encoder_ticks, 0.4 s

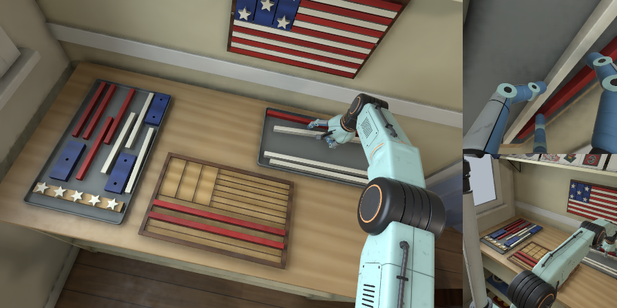R joints 9 71 41 4 51 -13, 739 -108 863, 22 1 -97, 97 3 22, 88, tips 0 2 141, 66 38 147, -67 39 147. Torso joints 320. Base. Camera 194 257 1647, 47 -3 -88, 13 -99 10
2150,2857,2513,2090,2630,1902,88,0,2,141,66,38,147,-67,39,147,320,0,0,2048

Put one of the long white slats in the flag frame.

2150,2873,2495,2087,2646,1904,85,0,2,140,66,38,147,-64,34,147,319,0,0,2048
